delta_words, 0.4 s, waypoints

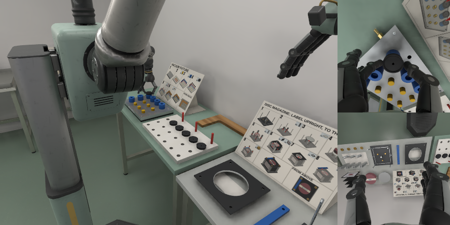R 312 123 400, 0 100 0, -50 0 87, 126, tips 0 -75 145, 23 74 147, 0 74 147, -23 74 147. L -146 561 1474, 0 100 0, 97 0 -26, 46, tips 0 32 145, 23 -78 145, 0 -32 147, -23 -78 145. Base. Camera 622, 0 45 89, 100 -1 0

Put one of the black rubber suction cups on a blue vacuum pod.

R right 0 L up 6 tipaway 0 open 15t500508500i500484491m500494500r500486492 B500500500
